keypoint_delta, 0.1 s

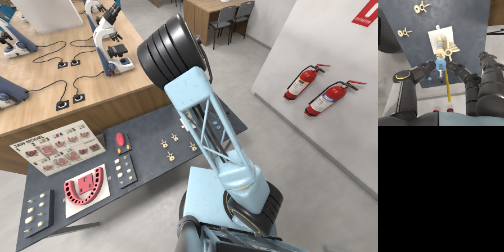R 23 649 677, -1 100 0, -24 -1 97, 23, tips 0 -24 175, 30 94 176, 0 22 178, -30 95 176. Camera 998, 0 84 54, 100 0 0

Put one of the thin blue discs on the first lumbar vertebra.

R500533500496499514503499486t500512496i500500500m500481493r500500500
